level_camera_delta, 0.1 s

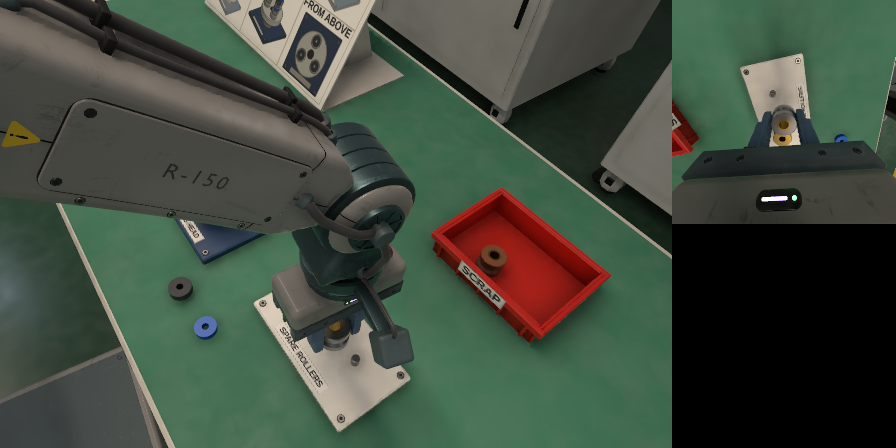R 23 464 217, 0 100 0, -88 0 -48, 33. Base. Camera 528, 4 79 61, 100 -5 0

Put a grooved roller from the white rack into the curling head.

R490470513500500500492 B500500500
